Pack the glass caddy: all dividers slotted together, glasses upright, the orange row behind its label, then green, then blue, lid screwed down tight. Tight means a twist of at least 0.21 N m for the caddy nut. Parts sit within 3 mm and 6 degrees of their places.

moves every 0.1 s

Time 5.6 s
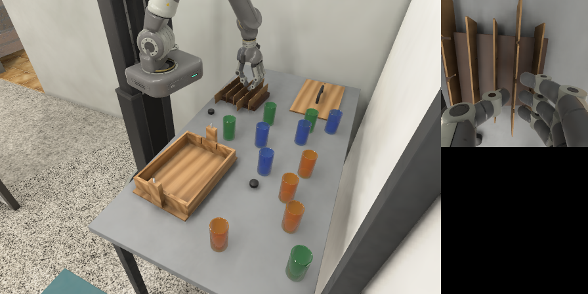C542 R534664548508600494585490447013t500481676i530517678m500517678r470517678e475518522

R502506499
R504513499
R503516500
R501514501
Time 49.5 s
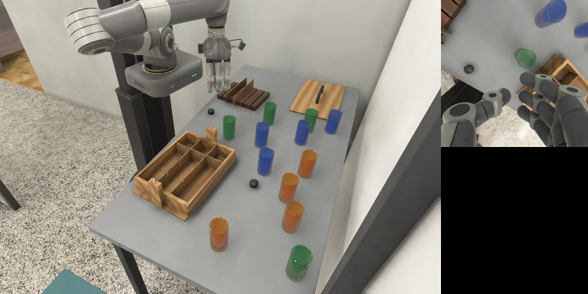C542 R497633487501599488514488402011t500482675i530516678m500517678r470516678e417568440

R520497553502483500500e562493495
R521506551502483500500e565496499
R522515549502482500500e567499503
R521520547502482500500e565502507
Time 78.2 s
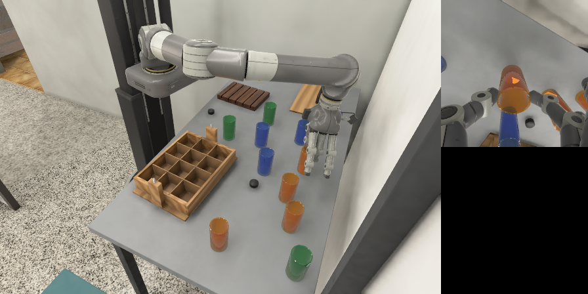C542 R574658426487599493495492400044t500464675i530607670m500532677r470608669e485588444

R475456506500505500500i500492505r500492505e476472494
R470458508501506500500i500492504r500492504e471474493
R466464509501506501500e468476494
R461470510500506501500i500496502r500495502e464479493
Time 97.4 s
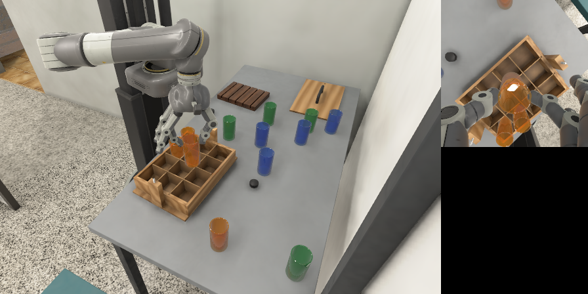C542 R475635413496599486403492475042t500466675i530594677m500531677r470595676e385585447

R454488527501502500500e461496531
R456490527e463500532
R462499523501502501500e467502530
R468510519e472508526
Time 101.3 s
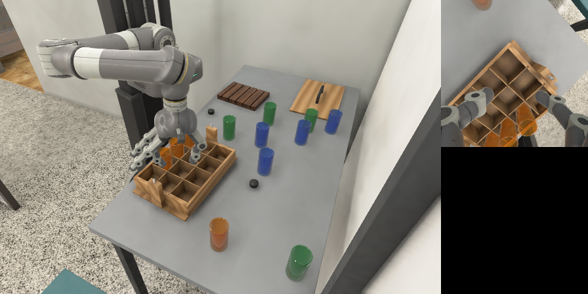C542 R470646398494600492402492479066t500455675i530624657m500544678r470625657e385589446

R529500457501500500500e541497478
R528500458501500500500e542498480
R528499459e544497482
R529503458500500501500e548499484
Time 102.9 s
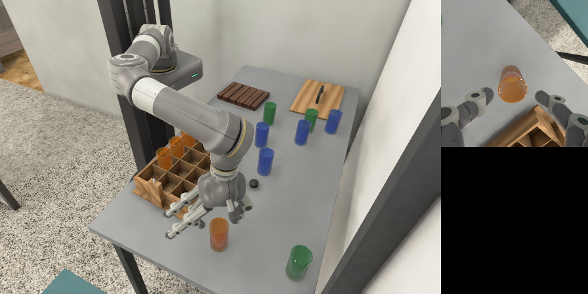C542 R498658356492600498403492478066t500455675i530624657m500544678r470625657e436595430

R501518500t500504501m500495500
R501510501t500512501m500488500
R501504500t500512500m500488499
R500501499t500503499m500496499
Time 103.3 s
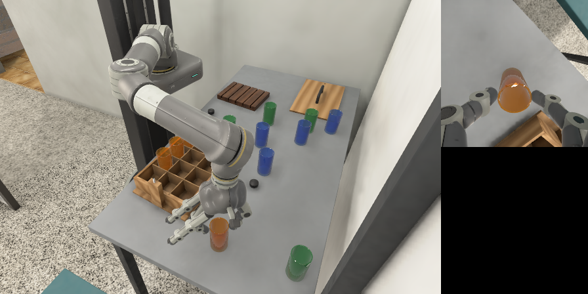C542 R499664356492600498403492478048t500463676i530624657m500535678r470625657e436598430

R500500499t500511497i500496504m500484496r500495504
Rt500519495i500493506m500472491r500493506
Rt500526492i500493506m500463486r500493506
Rt500524492i500492506m500466487r500492506
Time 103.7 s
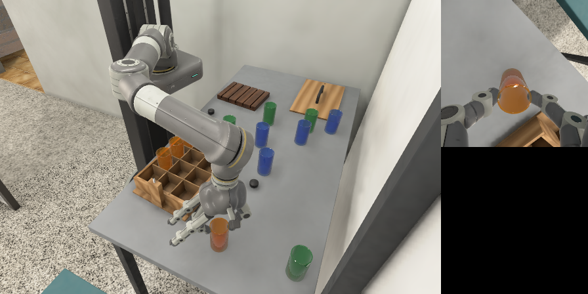C542 R499665356492600498403492478041t500466675i530619662m500531677r470619662e436598430

Rt500523493i500492506m500467488r500492506
R499498501t500520494i500492506m500470490r500492506
R495489505t500519494i500492505m500471490r500492505
R489478510t500519495i500492505m500472491r500492505e481488502
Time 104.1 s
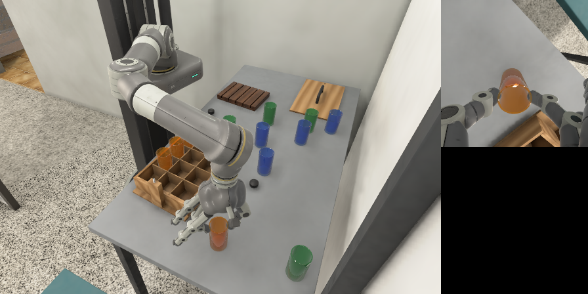C542 R498663357492600498403492478041t500466675i530609669m500531677r470609669e434597430

R481470518t500518495i500494504m500473491r500492505e470485503
R474466524i500493504r500492505e460480507
R471465528t500517495i500496502m500474491r500494503e458478510
R470465530i500498501m500474492r500497501e460479512
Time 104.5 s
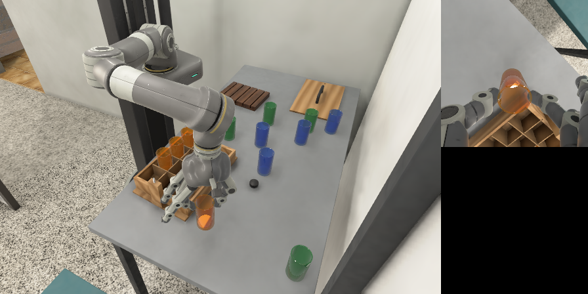C542 R487649366493600497403492478041t500466675i530601674m500531677r470600675e418589433

R470467531i500498501r500498500e461479515
R469468531m500475492r500497501e463479517
R469469531e466480518
R469473531e466483520
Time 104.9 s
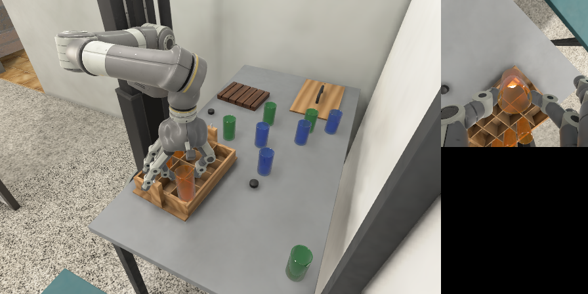C542 R474635380493600497403492478042t500466675i530599675m500531677r470597675e400580440

R468478533e465485522
R465483536e462489525
R464491537e461494527
R464502537e461503527
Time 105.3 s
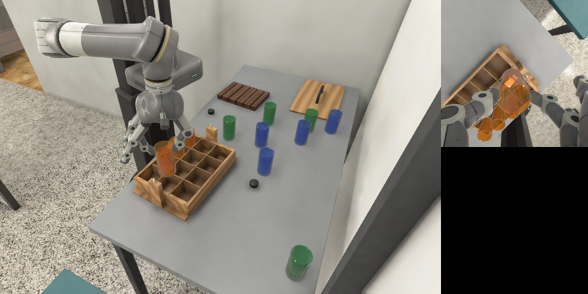C542 R459628395493600497403492478042t500466675i530599675m500531677r470596676e383576451

R466515535e463513525
R468527531
R474535526
R482537520
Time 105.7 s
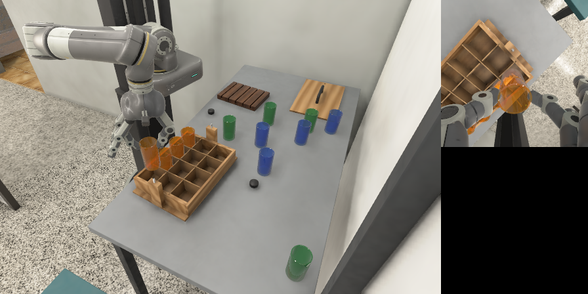C542 R445638409493600497403492478042t500466675i530599675m500531677r470596676e367584462

R491531511
R498522503e497516499
R501511499
R501503499
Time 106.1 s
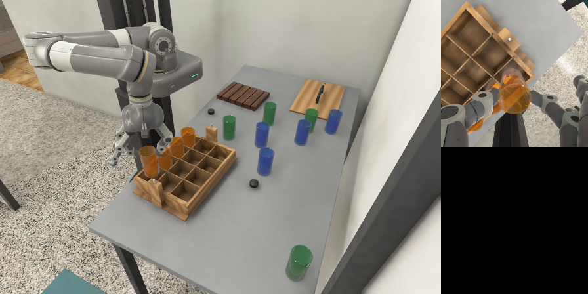C542 R443648411492600498403492478042t500466675i530599675m500531677r470596676e364591464

hold
hold
R500513500
R500525501
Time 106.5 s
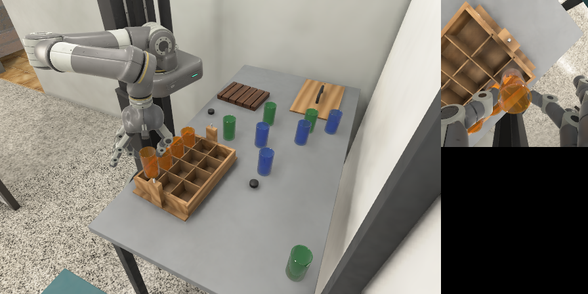C542 R443651411492600498403492478042t500466675i530599675m500531677r470596676e364592463

R499527501
R499523500
R500518501
R500513501e500511499
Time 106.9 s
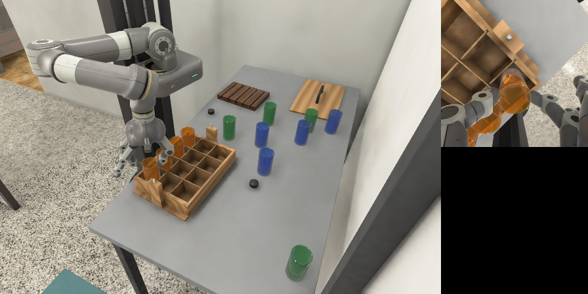C542 R443661411492600499403492478042t500466675i530599675m500531677r470596676e363598463

R500506500
hold
R500501500
hold
R500501500t500512497i500499500m500481495r500499500
Rt500504499m500493499
R501500500t500499500i500501500m500501500r500501500
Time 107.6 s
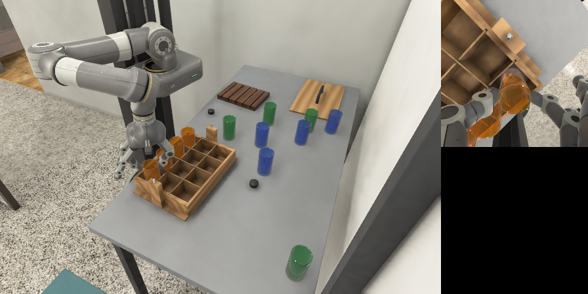C542 R443663412492600498403492478042t500466675i530598675m500532678r470595676e363599463

Rt500498500i500501500m500502500r500501500
Rt500497500m500503500
Rt500496500m500503500
Rt500490500i500512492m500509500r500514492
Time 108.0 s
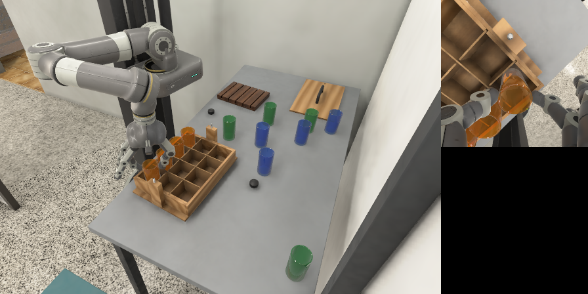C542 R443663412492600498403492478050t500462675i530600675m500536678r470597676e363599463

Ri500514491r500517490
Ri500515490r500516490
R500498501i500515489r500514490
R501487500i500511491r500511492
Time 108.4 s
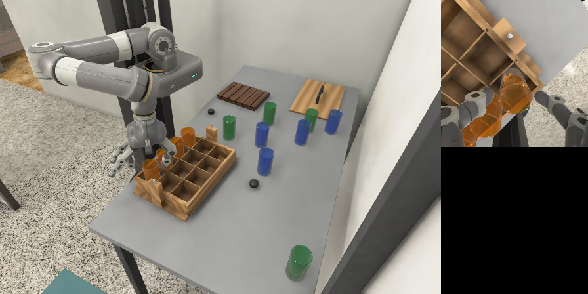C542 R443662412492600498403492478064t500455675i530617664m500543678r470615664e363599463

R504474497499499500500i500508494r500509493
R516468489497497499500r500505496
R530470481495495499500e520486481
R539479474495494499500e529492473
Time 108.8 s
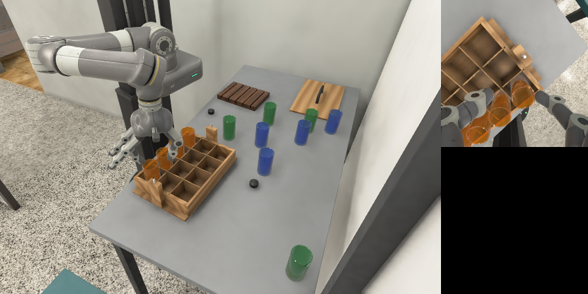C542 R452649406494600493404492473065t500455675i530624657m500543678r470624658e368592459

R542487471495494498500r500501499e532496472
R542495469494494498500e532499474
R541500467494494498500e533503475
R542502467494494498500e532507477
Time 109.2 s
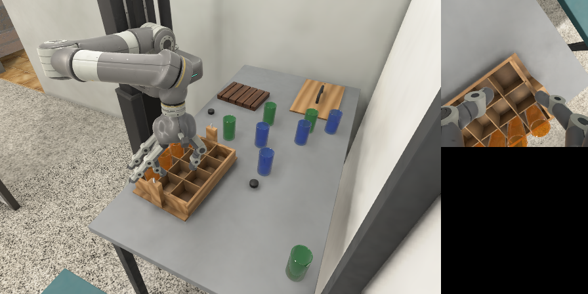C542 R471647391497599485407492465065t500455675i530624657m500543678r470625657e383591447

R543501469494494497500e533506479
R542499470494494497500e532504482
R541496470494495497500e532503484
R540497471494495497500e533505485
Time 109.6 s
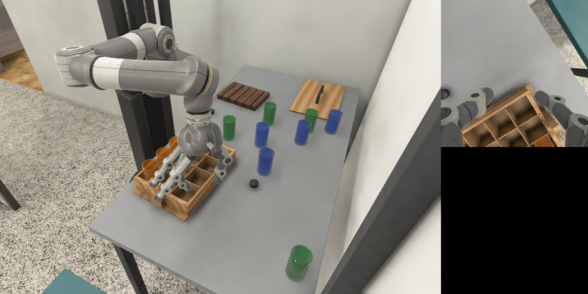C542 R490646378502597478410492458065t500455675i530624657m500543678r470625657e398592438

R541499472494494497500e532506487
R542501471494494497500e534506488
R544501469494494497500e538509488
R543501469494495497500e538509490
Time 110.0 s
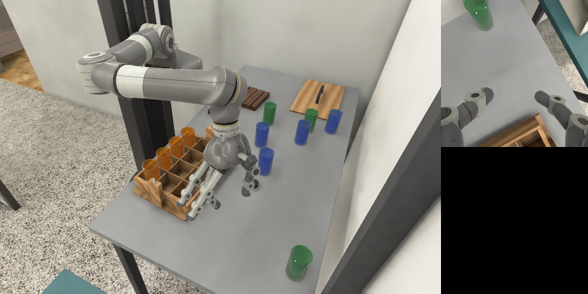C542 R509646365508596472414492450065t500455675i530624657m500543678r470625657e415594432

R542500469494495496500e538508492
R543500470494494496500e539508494
R544501470494494496500e543509495
R544504469494494496500e543509498
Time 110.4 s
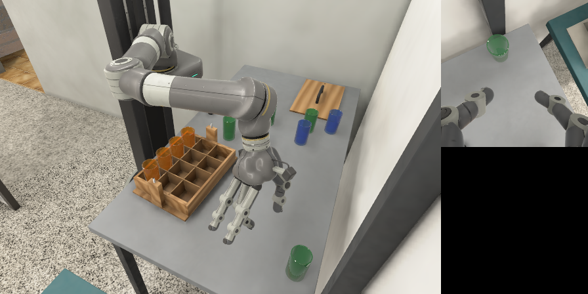C542 R528646351515593466418493443065t500455675i530624657m500543678r470625657e434597430

R541508469494494496500e542513500
R538514471494495496500
R535519473494495496500
R527520480495495496500
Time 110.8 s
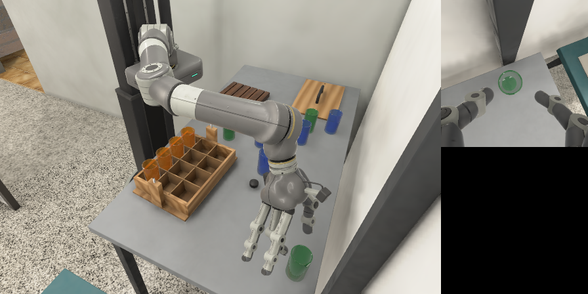C542 R545652340523590462423493437065t500455675i530624657m500543678r470625657e454602431

R518517487496497497500
R508510493
hold
hold
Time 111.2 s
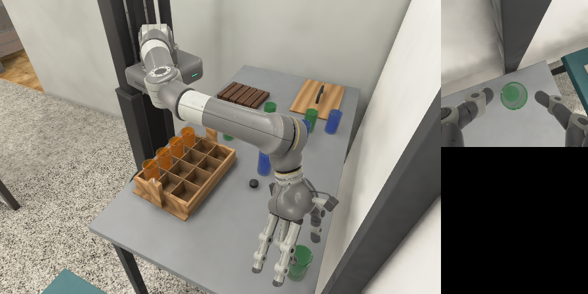C542 R548656337525588461424493435065t500455675i530624657m500543678r470625657e460605432

hold
R500509499
R500518499
R499520500
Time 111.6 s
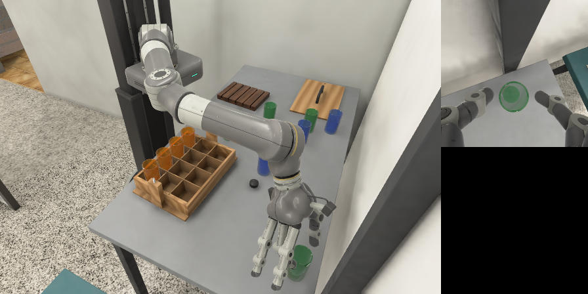C542 R548661337525588460424493436065t500455675i530624657m500543678r470625657e459607432

R499516500t500504500m500496500e498514500
R499509500t500512500m500488500e499510500
R500505500e500504500
Rt500503500m500499500e500500500
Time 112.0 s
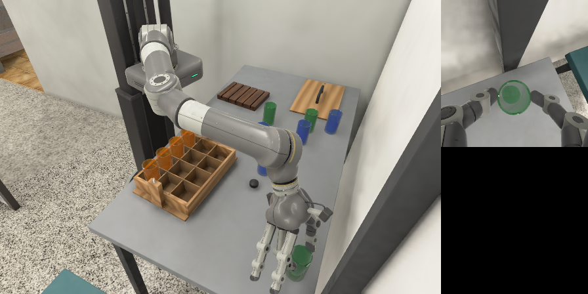C542 R548664337525588460424493436047t500463675i530624657m500534678r470625657e459611432

R500501501t500505499i500498502m500491498r500497502
Rt500514497i500494505m500477493r500493506
R499501500t500523493i500493506m500464487r500493506
Rt500524493i500492506m500465487r500492506
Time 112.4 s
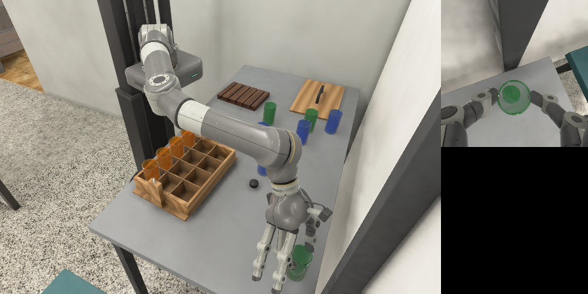C542 R548665337525588460424493436043t500465675i530619662m500531677r470618662e458611432

Rt500525492i500492506m500464486r500492506
R499498501i500492506r500492506
R496489505500498500500i500492505m500465487r500492505
R492478512500495500500t500524493i500492505r500492505
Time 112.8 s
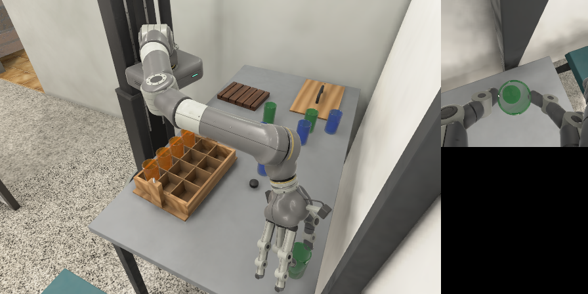C542 R547662338526588461425493434043t500465675i530608669m500532677r470608669e456610431

R485474523500492500500i500492505r500492505
R479477533500490500500t500523493i500492505m500466487r500492505
R476481538500488500500t500522494m500466488r500492504e446497497
R475485541501488500500t500521494i500497501m500467488r500495502e448501500
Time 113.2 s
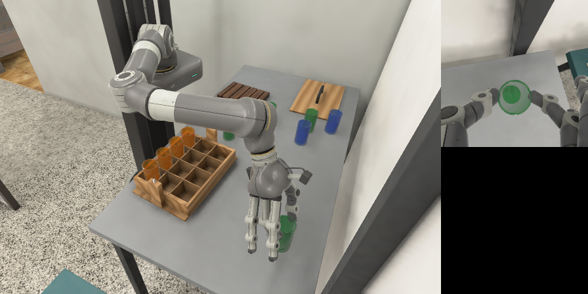C542 R538652353532588464436492423043t500466675i530600675m500532678r470598675e435607429

R474489544502488500500i500499500r500497501e451501504
R473492546502487500500i500499500r500497501e453501506
R473494546501487500500i500497501m500468489
R474495546501487500500e459503510
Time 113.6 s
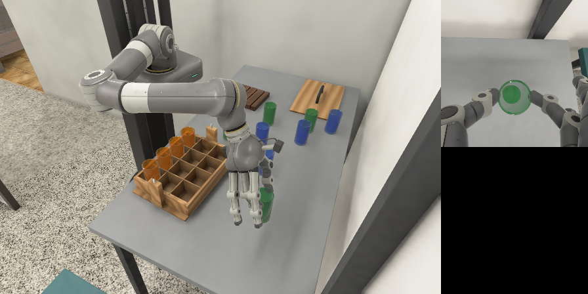C542 R526649373538588470451491413043t500466675i530597675m500532678r470595676e413608432

R475495546502487501500t500520494i500496501m500469489e461506512
R475495546502488501500e464506513
R474494544501488500500
R473493543502487500500
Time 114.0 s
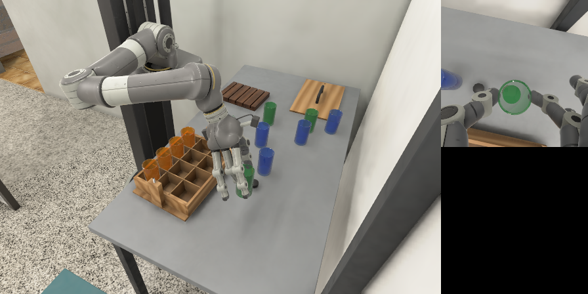C542 R515647393543588478468492406043t500466675i530594676m500532678r470595676e396610438

R474493542502487500500
R475493543501488500500e471503517
R475494545501488501500e471504518
R475495546501487501500e472503519
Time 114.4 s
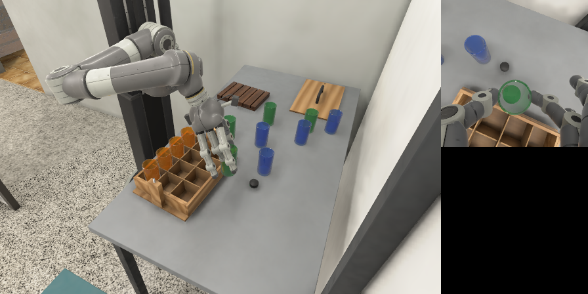C542 R503644412545588486486492401043t500466675i530594676m500532678r470595676e382611446

R476495546501487500500e473505520
R476495545502488500500e474504521
R474494544502488500500e474503523
R472494543501487500500e475503525
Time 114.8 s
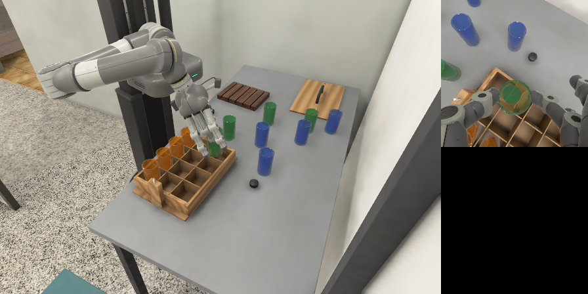C542 R492642432547588495504492400043t500466675i530594676m500532678r470595676e370613456

R473499541501487500500e476506526
R477505537501489501500e480510523
R485512524501492501500e486512517
R493516509e492511510
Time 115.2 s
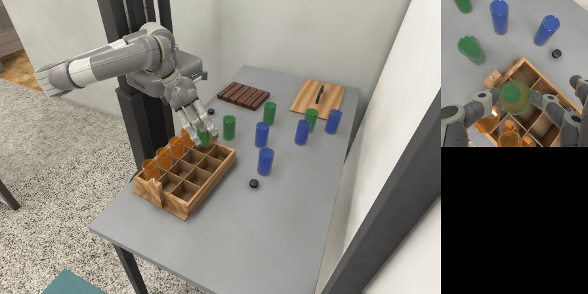C542 R483646445547588501517492402043t500466675i530594676m500532678r470595676e361617466

R497512502e498505504
R499504500e498500502
R500500500
hold
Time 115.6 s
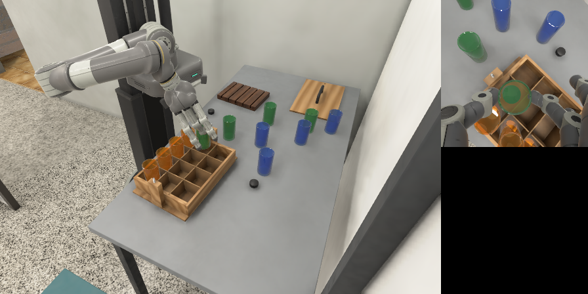C542 R483648445547588502518493402043t500466675i530594676m500532678r470595676e360618468

R500501500
R500510501
R500522502
R499527502
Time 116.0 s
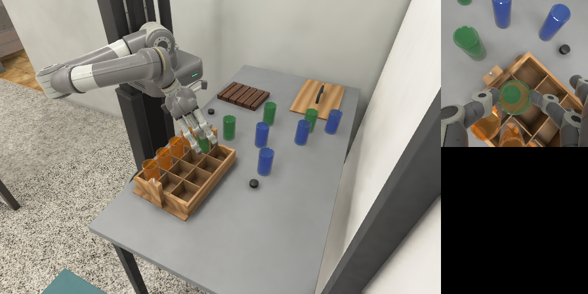C542 R483653446547588502518493402043t500466675i530594676m500532678r470595676e359620469

R498526501e496518509
R499520501e498515506
R500514501500500500500e498506504
R500508501e500503502
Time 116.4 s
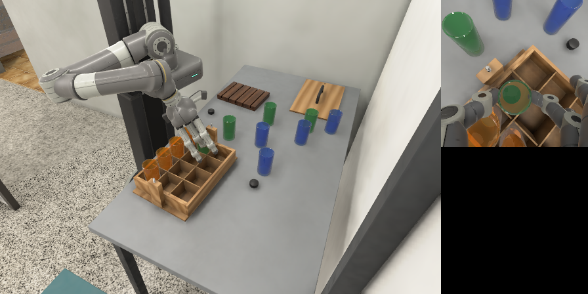C542 R483663446547588502518493402043t500466675i530594676m500532678r470595676e358626472

Re500501501
R500501500
hold
R500502500t500517495m500473491
Rt500507498m500488497
R499503500t500499500m500501500
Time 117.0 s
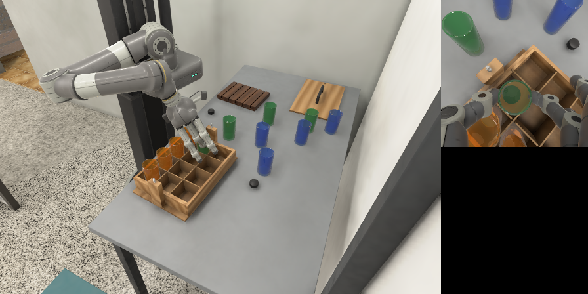C542 R483663446547588502518493402043t500466675i530594676m500532678r470595676e358626472

Rt500498500m500502500
R500502500t500497500m500502500
Rt500496500m500503500
Rt500490500i500512494m500509500r500512494
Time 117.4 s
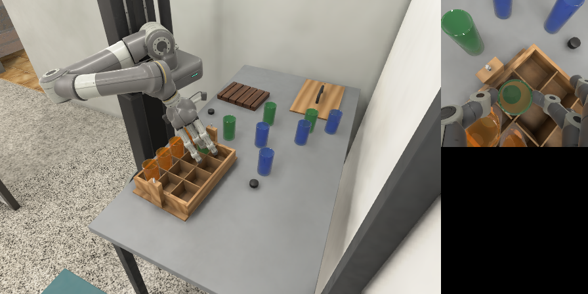C542 R483663446547588502518493402049t500463675i530594676m500536678r470595676e358626472

Rt500492501i500517491m500508500r500520489
Ri500521488r500520488
R500499500i500515491r500516489
R501488500500500501500i500512492r500511491
